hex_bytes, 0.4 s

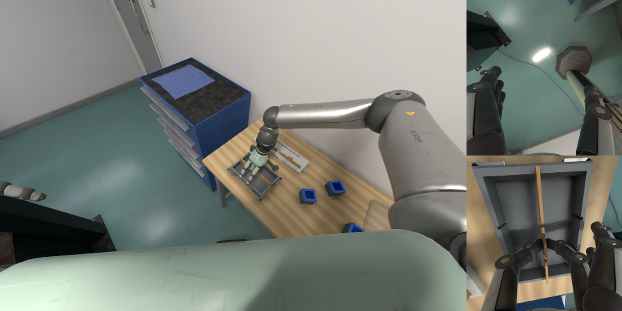R 109 667 369, -9 99 -9, -72 -13 -69, 0, tips 0 -8 143, 23 79 145, 0 6 145, -23 79 145. L -486 314 107, 0 100 0, 100 0 7, 126, tips 0 76 145, 23 -74 147, 0 -74 147, -23 -74 147. Base. Camera 720, 0 83 56, 100 0 0

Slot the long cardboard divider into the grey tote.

8067E08B5800800800FFF800800800800800800800800800800800800800800800800800800000800800800800800800800800800800800800800800800
